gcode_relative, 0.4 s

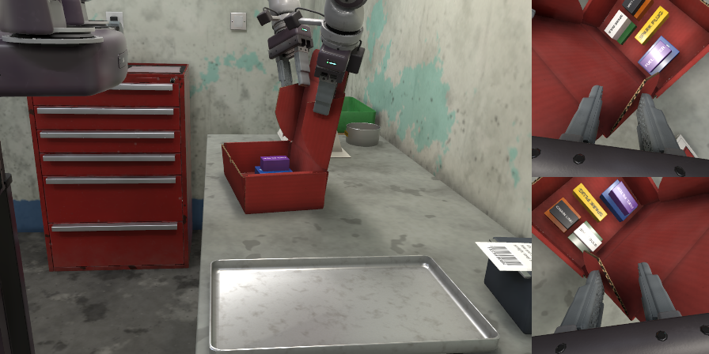R 508 -95 209, 3 46 -89, 48 77 42, 41. L 509 92 211, 4 -47 -88, -48 77 -43, 41. Base. Camera 176 -943 358, 24 92 -32, 97 -24 3

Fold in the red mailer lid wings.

T1 G91 G1 X-9.2 Y-31.9 Z21.7 A1.8 B1.7 C-7.1 S69.1
T2 G91 G1 X-8.3 Y31.9 Z21.8 A-1.6 B1.4 C6.7 S71.9
